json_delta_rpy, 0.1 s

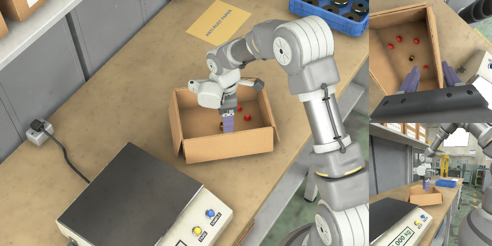R 490 161 138, -8 1 -100, -100 3 8, 57. Camera -464 341 1389, 61 -4 -79, -16 -98 -7

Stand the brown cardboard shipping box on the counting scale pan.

{"arm": {"position": {"x": -2.6, "y": -0.5, "z": -3.4}}}
